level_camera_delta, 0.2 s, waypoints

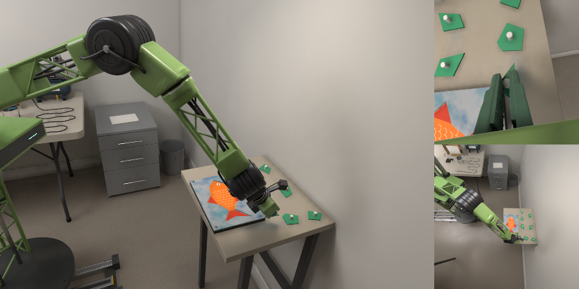R 224 641 692, 50 79 34, 46 9 -88, 10. Base. Camera 695, 3 49 87, 100 -6 0

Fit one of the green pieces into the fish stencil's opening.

R490500501500519504490 B500500500
